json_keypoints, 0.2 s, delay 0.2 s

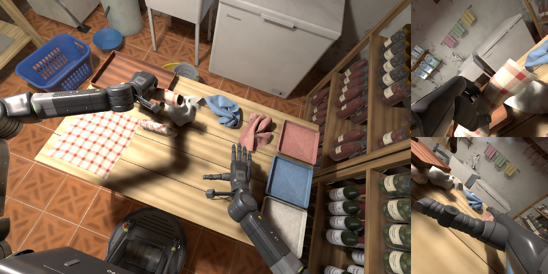R 489 -274 72, 25 4 -97, 95 17 26, 96, tips 123 5 32, 27 143 97, 4 153 102, -18 145 97, -40 122 86. L 650 141 179, 26 10 -96, -96 3 -26, 42, tips 18 -13 125, 20 -71 126, 4 -69 126, -12 -65 121, -28 -62 109. Base. Camera 257 -163 858, 39 5 -92, 33 -94 9
{"right": {"points": [458.6, -279.3, 188.4, 433.9, -283.9, 57.5, 544.3, -264.3, 87.4], "thumb": [123.0, 5.0, 31.8], "index": [26.9, 143.2, 96.9], "middle": [4.1, 153.3, 102.0], "ring": [-17.6, 144.8, 97.2], "little": [-39.5, 122.1, 85.8]}, "left": {"points": [618.9, 128.9, 293.7, 620.7, 142.5, 170.6, 680.1, 140.4, 186.6], "thumb": [18.0, -13.5, 124.9], "index": [20.1, -70.6, 126.1], "middle": [3.6, -69.5, 126.5], "ring": [-12.3, -65.1, 121.2], "little": [-27.8, -62.2, 109.4]}, "base": [0.0, 0.0, 0.000]}

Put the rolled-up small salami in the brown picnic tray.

{"right": {"points": [458.5, -279.3, 188.5, 434.1, -283.8, 57.6, 544.0, -264.2, 87.5], "thumb": [122.9, 5.3, 31.5], "index": [27.0, 143.1, 97.0], "middle": [4.2, 153.2, 102.1], "ring": [-17.2, 145.1, 97.2], "little": [-39.5, 122.2, 85.6]}, "left": {"points": [618.8, 128.9, 294.6, 627.7, 142.2, 173.4, 673.0, 140.6, 185.6], "thumb": [17.9, -46.5, 116.9], "index": [20.0, -52.4, 121.1], "middle": [3.9, -57.3, 122.1], "ring": [-11.8, -63.0, 120.4], "little": [-27.8, -62.6, 109.4]}, "base": [1.6, 15.8, 0.000]}
